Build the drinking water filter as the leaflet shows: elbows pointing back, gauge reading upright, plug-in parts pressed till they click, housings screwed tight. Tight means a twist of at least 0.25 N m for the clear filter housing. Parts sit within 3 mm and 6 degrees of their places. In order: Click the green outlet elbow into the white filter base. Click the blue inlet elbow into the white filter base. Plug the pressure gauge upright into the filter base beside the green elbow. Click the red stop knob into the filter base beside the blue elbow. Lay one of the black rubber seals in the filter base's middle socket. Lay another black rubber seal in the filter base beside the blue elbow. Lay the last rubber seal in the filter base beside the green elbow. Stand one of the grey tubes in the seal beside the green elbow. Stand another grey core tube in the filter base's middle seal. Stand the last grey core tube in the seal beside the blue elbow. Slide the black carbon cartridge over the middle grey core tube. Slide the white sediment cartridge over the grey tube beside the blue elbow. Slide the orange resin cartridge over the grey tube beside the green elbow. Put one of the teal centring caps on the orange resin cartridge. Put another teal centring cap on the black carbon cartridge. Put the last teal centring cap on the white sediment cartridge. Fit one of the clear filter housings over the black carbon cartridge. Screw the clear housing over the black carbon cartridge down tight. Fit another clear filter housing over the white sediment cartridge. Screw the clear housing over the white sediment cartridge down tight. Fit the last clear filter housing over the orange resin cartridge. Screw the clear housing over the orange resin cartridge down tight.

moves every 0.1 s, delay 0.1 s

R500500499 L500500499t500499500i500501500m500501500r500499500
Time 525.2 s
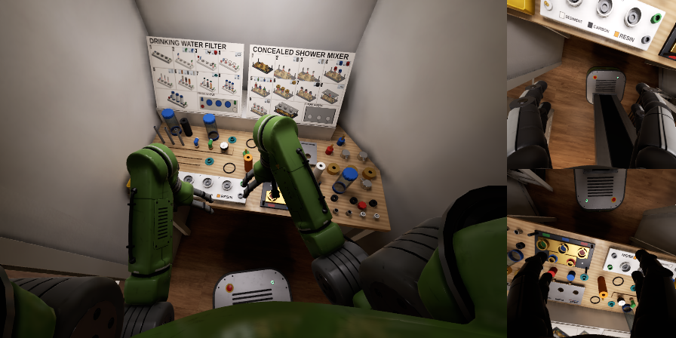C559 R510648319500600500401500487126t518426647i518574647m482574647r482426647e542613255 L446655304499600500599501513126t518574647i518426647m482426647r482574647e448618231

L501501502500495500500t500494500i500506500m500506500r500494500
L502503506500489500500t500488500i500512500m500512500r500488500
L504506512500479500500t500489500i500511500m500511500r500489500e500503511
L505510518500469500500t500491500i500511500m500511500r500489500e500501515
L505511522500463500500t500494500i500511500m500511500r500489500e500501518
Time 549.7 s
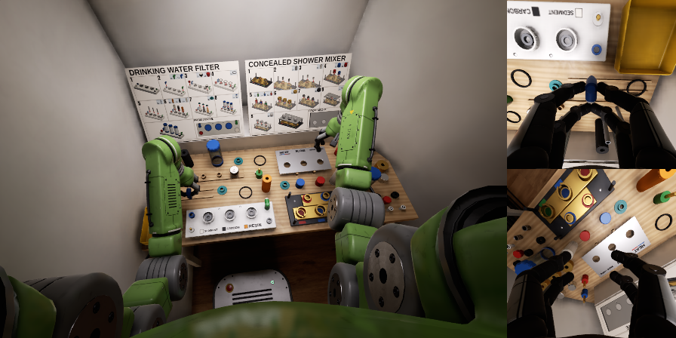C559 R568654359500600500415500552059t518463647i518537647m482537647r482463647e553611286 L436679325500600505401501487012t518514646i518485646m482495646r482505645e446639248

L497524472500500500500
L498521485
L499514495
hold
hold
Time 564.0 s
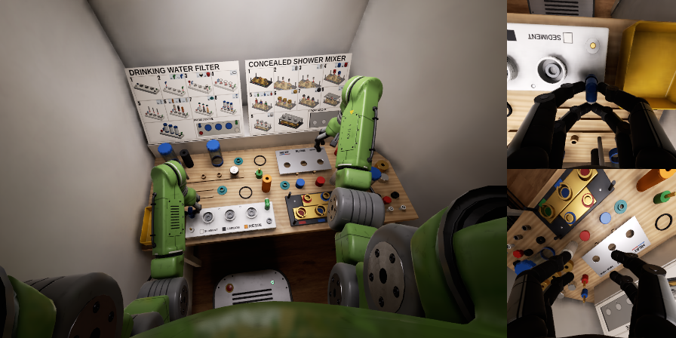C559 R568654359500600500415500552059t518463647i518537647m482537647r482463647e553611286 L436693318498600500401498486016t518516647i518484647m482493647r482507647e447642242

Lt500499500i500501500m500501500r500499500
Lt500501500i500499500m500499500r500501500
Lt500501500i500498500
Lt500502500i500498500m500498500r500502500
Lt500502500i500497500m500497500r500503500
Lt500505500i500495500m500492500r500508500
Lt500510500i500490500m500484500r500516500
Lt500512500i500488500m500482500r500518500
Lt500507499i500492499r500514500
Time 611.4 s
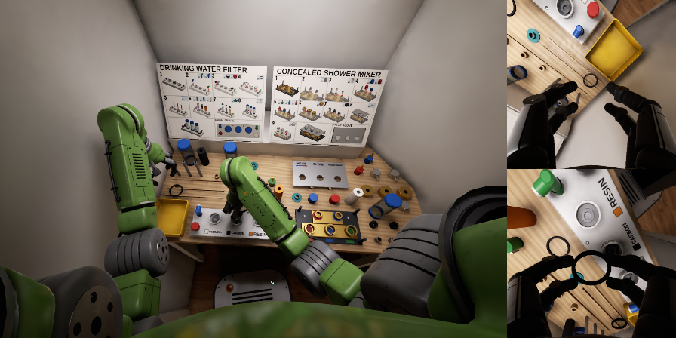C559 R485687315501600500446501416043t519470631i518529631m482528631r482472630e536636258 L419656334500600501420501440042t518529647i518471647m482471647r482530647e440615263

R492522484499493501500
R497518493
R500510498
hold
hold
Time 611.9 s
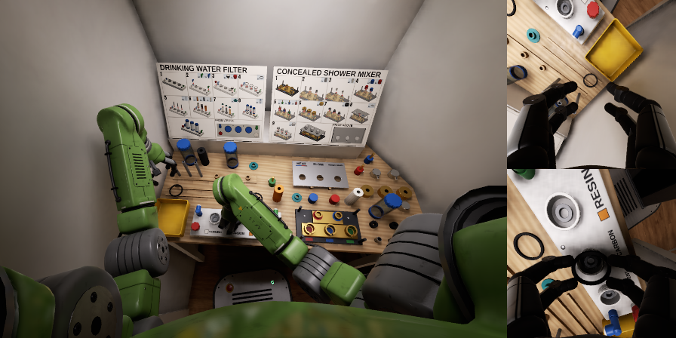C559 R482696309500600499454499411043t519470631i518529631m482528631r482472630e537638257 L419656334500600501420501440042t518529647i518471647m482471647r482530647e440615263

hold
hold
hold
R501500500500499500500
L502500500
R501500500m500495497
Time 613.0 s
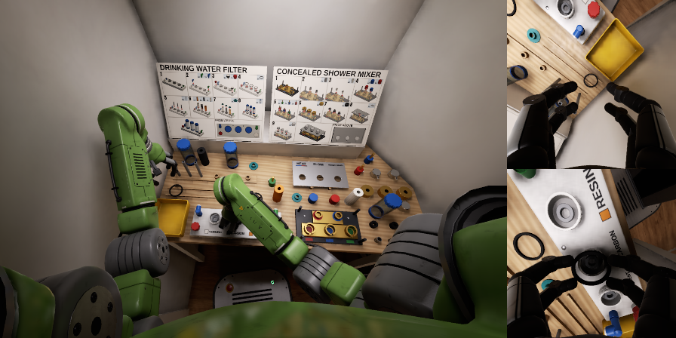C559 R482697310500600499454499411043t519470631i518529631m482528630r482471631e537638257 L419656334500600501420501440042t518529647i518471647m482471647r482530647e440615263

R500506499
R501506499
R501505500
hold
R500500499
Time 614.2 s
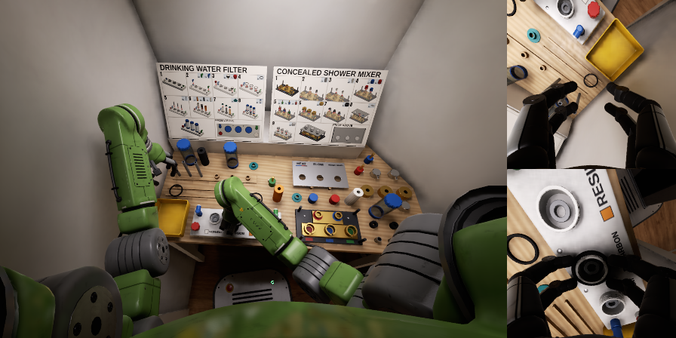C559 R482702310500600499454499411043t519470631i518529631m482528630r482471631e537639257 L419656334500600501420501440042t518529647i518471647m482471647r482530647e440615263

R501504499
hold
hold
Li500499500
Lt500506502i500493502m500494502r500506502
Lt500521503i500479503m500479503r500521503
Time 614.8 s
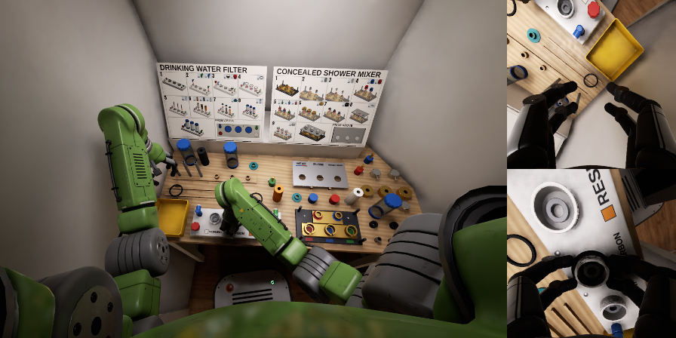C559 R482703310500600499455499411043t519470631i518529631m482528630r482471630e537639257 L419656334500600501420501440045t518531647i518469647m482470647r482531648e440615263

Lt500535502i500465502m500465502r500533502
Lt500535498i500467499m500463498r500534498
Lt500521497i500475496m500475496r500525496
Lt500512497
hold
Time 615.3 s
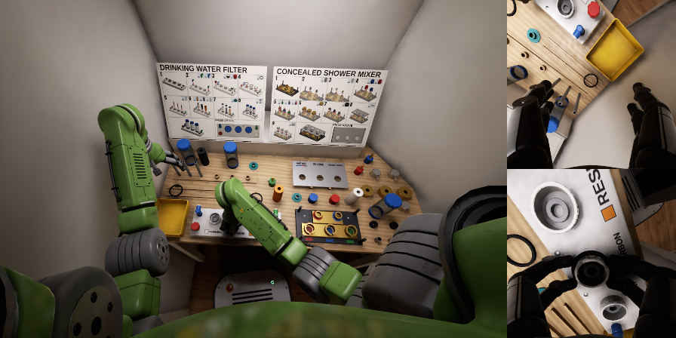C559 R482703310500600499455499411043t519470631i518529631m482528630r482471630e537639257 L419656334500600501420501440126t518572647i518428647m482427647r482572647e440615263

hold
Rt500502499i500496499m500496499r500503499 Lt500494500i500502500m500502500r500498500
Rt500501500i500499500m500499500r500501500 Lt500486500i500508500m500508500r500492500
Rt500499500i500501500m500501500r500499500 Li500512500m500512500r500489500
Rt500498500i500502500m500502500 Lt500491500i500511500m500511500r500489500
Rt500497500i500503500m500503500r500498500 Lt500494500i500511500m500511500r500490500
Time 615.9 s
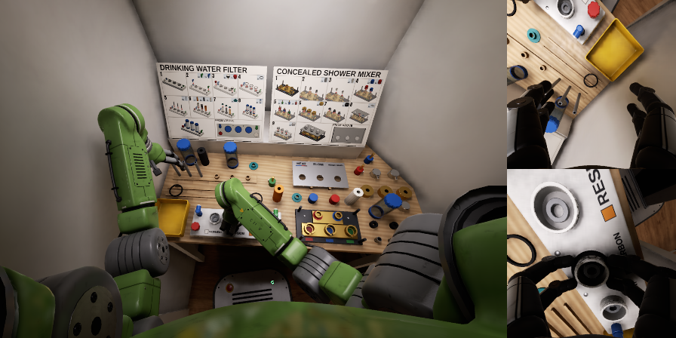C559 R482703310500600499455499411044t519470631i518529631m482529630r482471630e537639257 L419656334500600501420501440109t518562647i518437647m482437647r482564647e440615263

Rt500497501i500503501m500503501r500497501 Lt500495500i500511500m500511500r500490500
Rt500497502i500504503m500504503r500496503 Lt500495500i500511500m500511500r500490500
Rt500499501 Lt500494500i500511500m500511500r500490500
Rt500499501r500497503 Lt500493499i500511495m500511495r500490497
Rr500497502 Lt500492500i500511491m500511491r500489493
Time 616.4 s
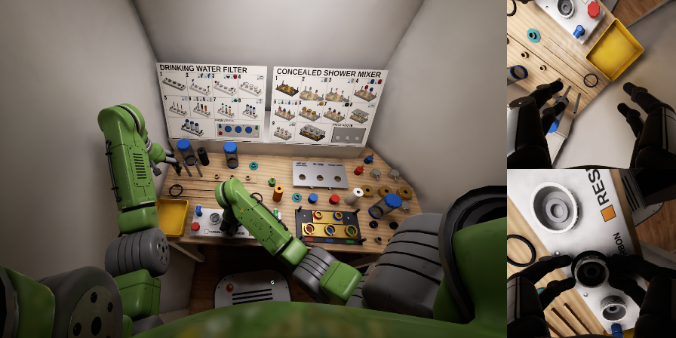C559 R482703310500600499455499411052t519466632i518533633m482533633r482468632e537639257 L419656334500600501420501440083t518553647i518453647m482453647r482548647e440615263

Ri500501501 Lt500492499i500507492r500488488
Rt500499501 Lt500492495i500504493m500504493r500495493
Ri500501501r500496502 Lt500492491i500503494m500503494r500496493
Lt500495494r500499497
Rr500496502 Lt500495494
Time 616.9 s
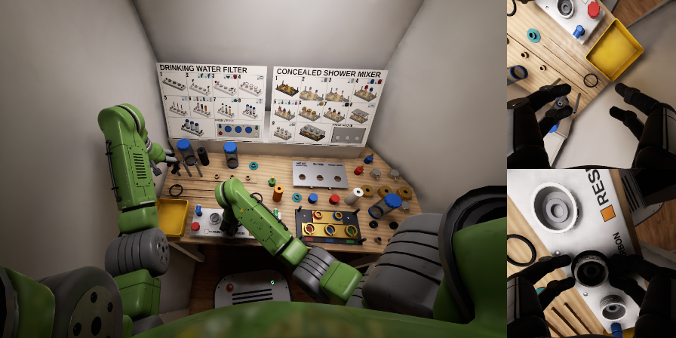C559 R482703310500600499455499411052t519465633i518534633m482534633r482467633e537639257 L419656334500600501420501440058t518539640i518465635m482465635r482535635e440615263

Lt500496495
Rr500496502 Lt500497499i500504499m500503499r500497499
Lt500498502i500507499m500507499r500493498
Rr500495502 L501500500500501500500t500500499i500500501m500500501r500501500
Ri500502501 L500505501500504500500t500500497i500497501m500498501r500503501
R501500500 L498513503500508500500
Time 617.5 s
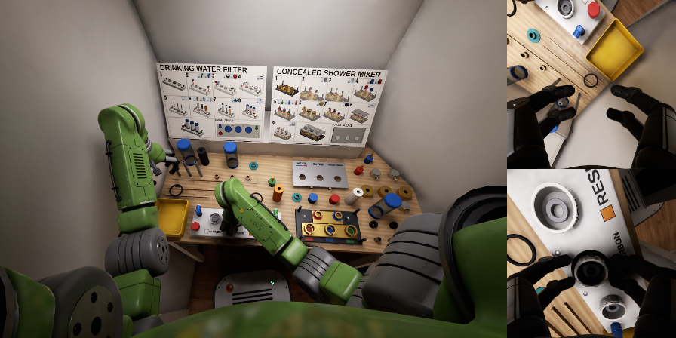C559 R481703310500600499455499411053t519465634i518534634m482534633r482467633e537639257 L419657335500600501419501441049t518534636i518469633m482468634r482532633e440615264

R501495500 L496523506500514501500m500498500
R502487500i500501500r500496501 L495532509500520501500
R504475501500501500500i500499499r500500499 L493541510500525501500
R508465502500503500500t500501500r500503499 L492547510500528501500
R516460506500506500500r500503499 L492549510501527501500
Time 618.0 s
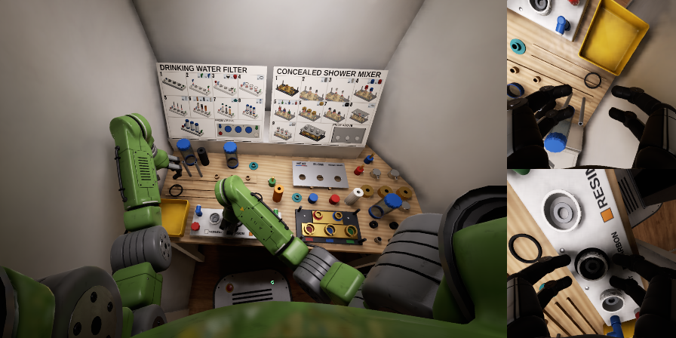C559 R483695310500600499454499411054t519465634i518535634m482534633r482463634e538638256 L416673339500600499404499471052t518534634i518466634m482466634r482534634e439622267

R523458510500509500500 L493549510502525501500
R530461512500511499500 L496547507502518501500
R534464513500512499500 L498542503501510501500
R537465514500513499500 L500532500
R538466515500514499500 L501521499
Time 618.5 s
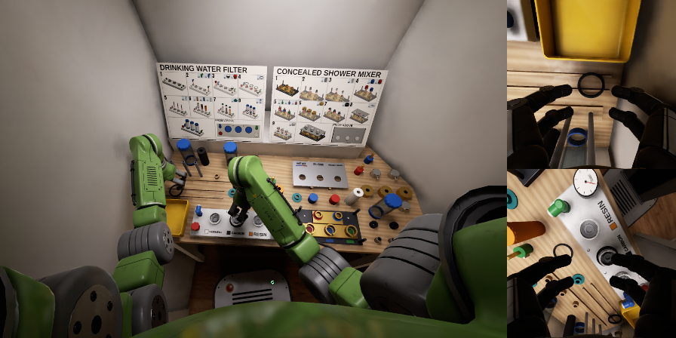C559 R497675316499600500438499421053t519466634i518534633m482534633r482465634e541632255 L413697343499600499400499504052t518534634i518466634m482466634r482534634e437627270

R538467515500514499500 L501510499
R538469516500514499500
R534473514500512499500
R528478511500510499500
R521484508500507499500
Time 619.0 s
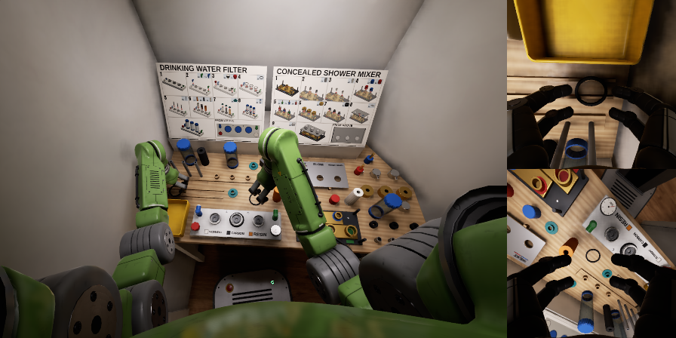C559 R515659324499600500422500438053t519466634i518534633m482534633r482465634e542623257 L413701343498600500400498504052t518534634i518466634m482466634r482534634e437628270

R514489505500505499500
R507494502
hold
hold
hold
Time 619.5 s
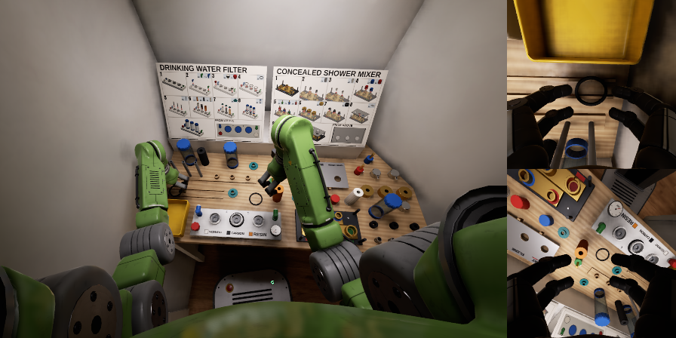C559 R520655326500600500418500443053t519466634i518534633m482534633r482465634e543621258 L413701343498600500400498503052t518534634i518466634m482466634r482534634e437628270

hold
L500504499
L500508499501501500500
L500511499
L500511500
L500510500
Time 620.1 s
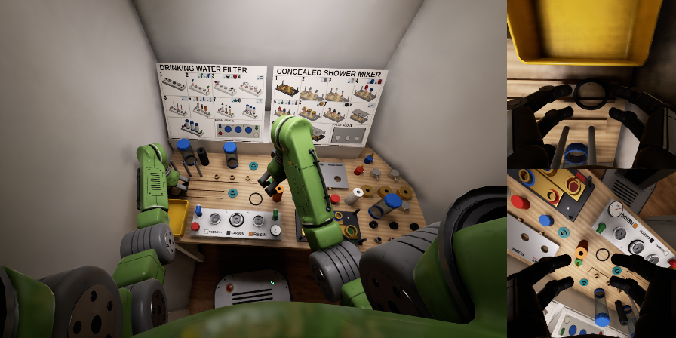C559 R520655326500600500418500443053t519466634i518534633m482534633r482465634e543621258 L413706343498600501400498504052t518534634i518466634m482466634r482534634e437629270

L501507499
hold
L500500499
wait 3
Lt500494497i500506497m500505497r500495497
Lt500489497i500511497m500511497r500489497
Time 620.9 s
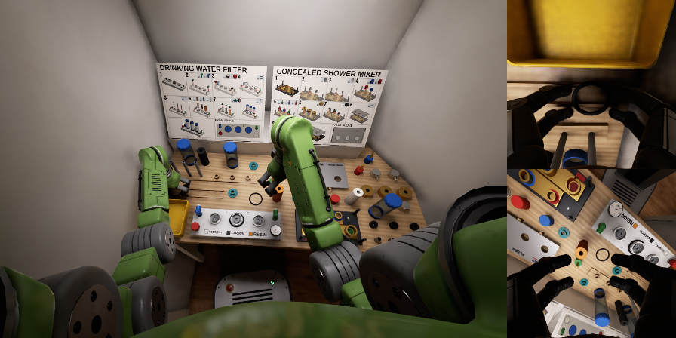C559 R520655326500600500418500443053t519466634i518534633m482534633r482465634e543621258 L413708343498600501400498504052t518534634i518466634m482466634r482534634e437630270

Lt500498499i500503500m500503500r500497500
L501499499t500499498i500503498m500503498r500497498
Lm500504497
Lt500497498i500504497m500505497r500495497
hold
hold
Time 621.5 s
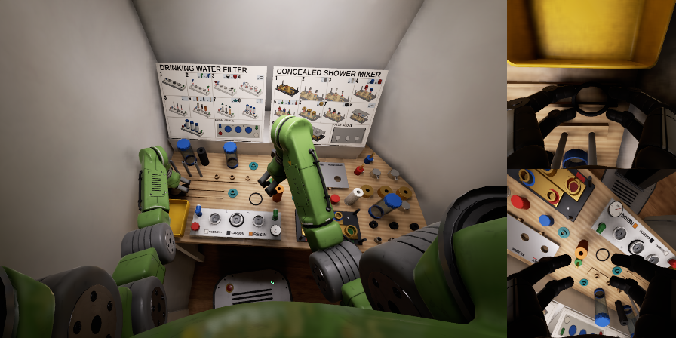C559 R520655326500600500418500443053t519466634i518534633m482534633r482465634e543621258 L413708343498600501400498504042t518529630i518471631m482471631r482529631e437630270

L500496499
L500492499
L500489500
L501487500
L501478499
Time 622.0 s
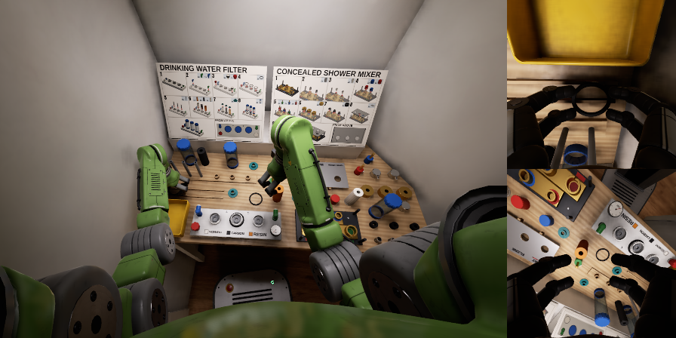C559 R520655326500600500418500443053t519466634i518534633m482534633r482465634e543621258 L413704343498600501400498504042t518529630i518471631m482471631r482529631e437629270

L502470498500501500500
L510467492500507500500
L520469484499515500500
L531476476499523500500
L539484470499529500500
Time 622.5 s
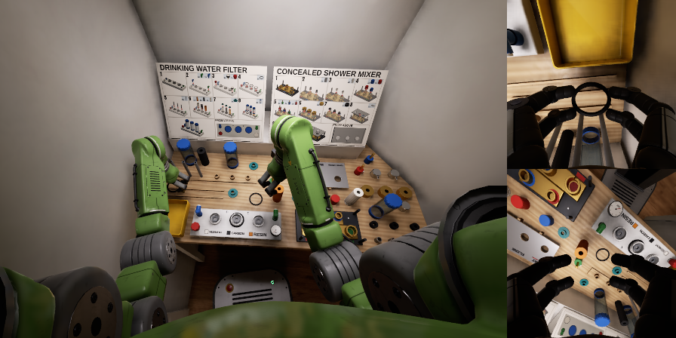C559 R520655326500600500418500443053t519466634i518534633m482534633r482465634e543620257 L421689338498600502403498524042t518529630i518471631m482471631r482529631e442627261

L543491468499533500500
L544494468499534500500
L545496468499533499500
L545499468499533499500
L544503468499533499500
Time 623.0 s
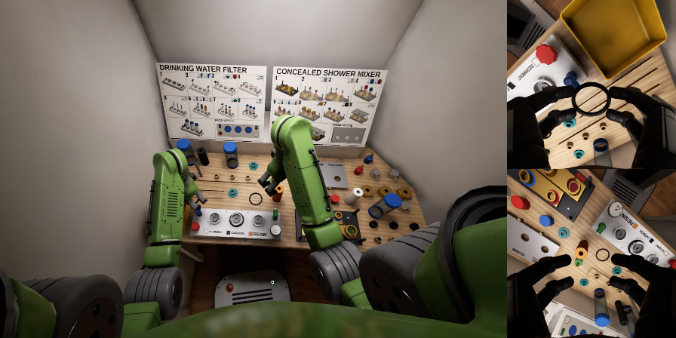C559 R520655326500600500418500443053t519466634i518534633m482534633r482465634e542621258 L444686322499600502433498574042t518529630i518471631m482471631r482529631e447627243

L543508468500532499500
L536517473500527499500
L526523480500520499500
L515523490499511499500
L506518496
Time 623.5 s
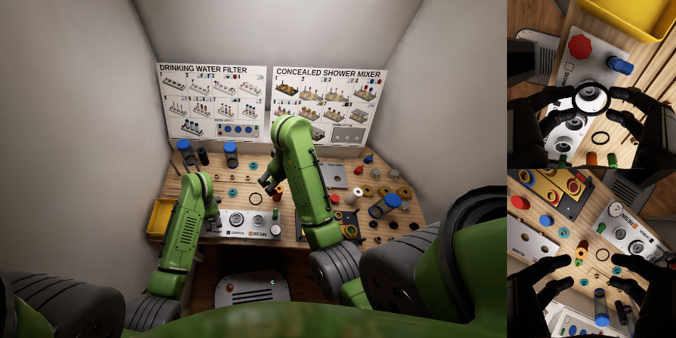C559 R520655327500600500418500443053t519466634i518534633m482534633r482465634e542621258 L460694311500600502469498595042t518529630i518471630m482471631r482529631e447629233

L501510500
hold
hold
hold
L500499498501500500500
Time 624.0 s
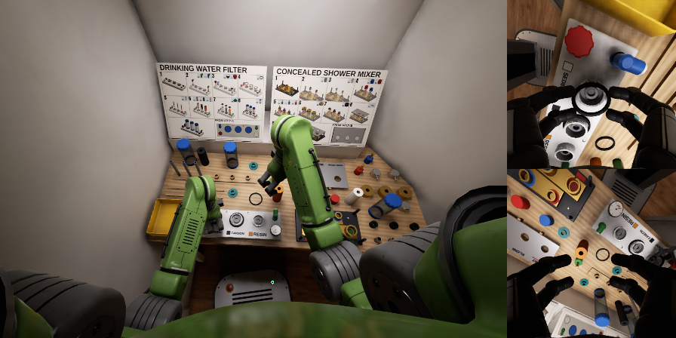C559 R520655326500600500418500443053t519466634i518534633m482534633r482465634e542621258 L460697311500600502469499595042t518529630i518471630m482471631r482529631e447630233

hold
hold
hold
L499501500
L499503500
L499505500
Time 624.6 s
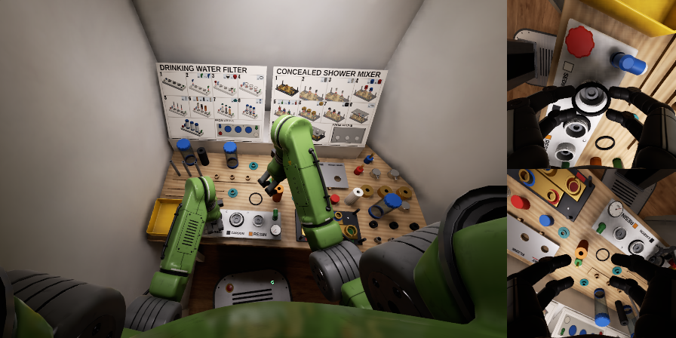C559 R520655327500600500418500443053t519466634i518534633m482534633r482465634e542621258 L460697311500600502470498595042t518529630i518471630m482471631r482529631e447630233

L500506500
L500505500
L500504499
hold
L500501499
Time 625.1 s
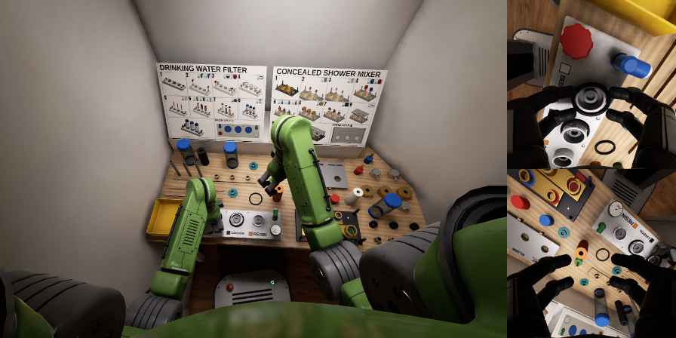C559 R520655327500600500418500443053t519466634i518534633m482534633r482465634e542621258 L460700311500600502469498595042t518529630i518471630m482471631r482529631e447631233

hold
hold
L500499499
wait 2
L500503499
L500506499
L501507499
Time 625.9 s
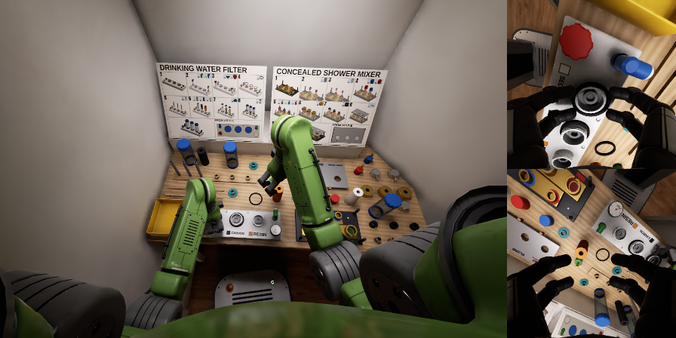C559 R520655327500600500418500443053t519466634i518534633m482534633r482465634e542621258 L460701311500600502470498595042t518529630i518471630m482471631r482529631e447631233

L500506500
L500504500
hold
hold
Lt500498499i500502500m500502499r500498499
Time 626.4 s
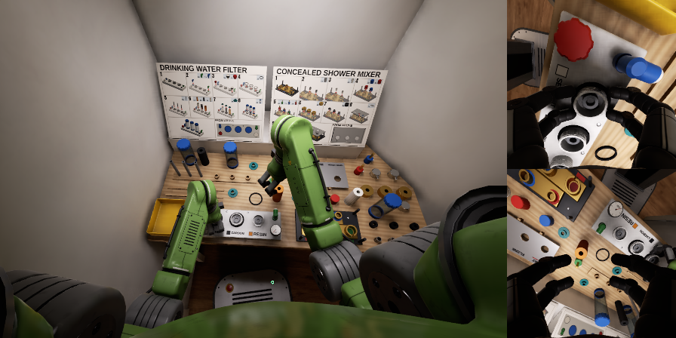C559 R520655327500600500418500443053t519466634i518534633m482534633r482465634e542621258 L460703311500600502470498595042t518529630i518471630m482470630r482529631e447632234

Lt500499500i500500501m500500501r500499500
Lt500501500i500499500m500499500r500501500
Lt500502500i500498500m500498500r500502500
Lt500503500i500497500m500497501r500503500
Lt500504502i500496502m500496503r500504502
Li500497503r500504503
hold
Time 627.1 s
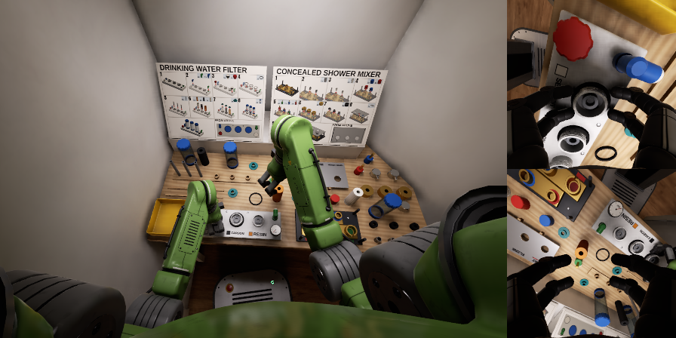C559 R520655327500600500418500443053t519466634i518534633m482534633r482465634e542621258 L460703312500600502470498595050t519533632i518467632m482467632r482533633e447632234

R503500501500501500500
R509500505500503500500 Li500498501m500498501
R517500511500505500500e501493505 L500496498e500501499
R526499516500508500500 L500489498t500500501i500497502
R534499521500511500500 L503479502500499500500i500499501
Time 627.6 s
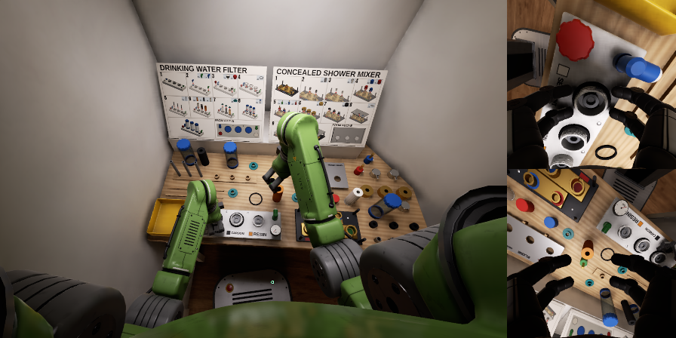C559 R527656331500600500414500449053t519466634i518534633m482534633r482465634e543619260 L460702311500600502469498595052t519534633i518465634m482465634r482535634e447632233

R541500526500513500500 L509473504500496500500
R545500529500514500500 L519471511500491500500i500501499m500501500
R546500531501514499500 L530476517499485500500
R546501532501514499500 L538482522498482500500
R546500531501514499500 L540486523499481500500
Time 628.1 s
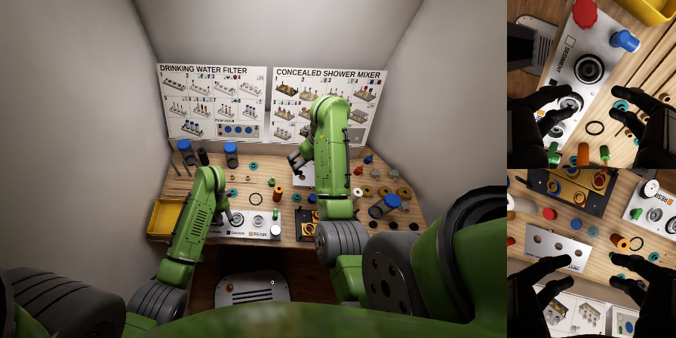C559 R549657347499600499404499472053t519466634i518534633m482534633r482465634e547618274 L471689318500600501451499587051t519534633i518466633m482466634r482535634e450630243

R544499527501513499500 L540487522499480499500
R539499524501512499500 L540487522499480499500
R530498518501510499500e508500515 L540490522500481499500e520489533
R520498513501506499500 L539496521500481499500
R511498507501503499500 L533505518500483499500
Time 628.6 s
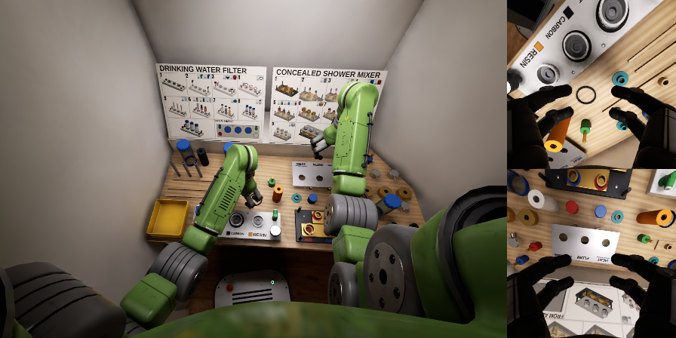C559 R567657358499600499400499490053t519466634i518534633m482534633r482465634e553617286 L492685330499600500423500564052t519534633i518466633m482466634r482535634e459627260

R504499502 L524518515500487499500
L513530511501492499500
L505538505
R498498499500500500500 L500537501
L498529498
